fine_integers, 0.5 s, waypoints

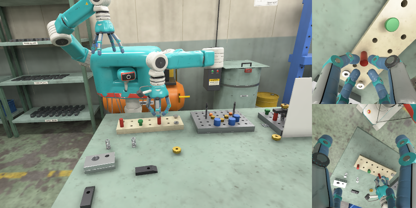R 353 39 322, 0 0 -100, 0 100 0, 126, tips 0 -73 123, 72 0 123, 0 72 123, -72 0 123. L 458 292 76, 0 0 -100, 13 -99 0, 24, tips 0 19 123, 19 0 123, 0 -19 123, -19 0 123. Base. Camera 1156 452 395, -91 -22 -36, -22 97 -4
35259,3921,32190,0,-31399,-2,12610,0,-7254,12323,7236,0,12329,0,7236,12329,-7236,0,12329,45797,29169,7553,-31338,-2078,61,2410,0,1858,12343,1909,0,12286,0,-1892,12291,-1903,0,12289,0,0,0

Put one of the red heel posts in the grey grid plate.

35236,3904,32162,0,-31398,-4,12610,0,-7253,12323,7235,0,12329,0,7235,12329,-7235,0,12329,45797,29169,5753,-31350,-2057,43,2420,0,1916,12352,1960,0,12308,0,-1981,12294,-1992,0,12291,0,2,0
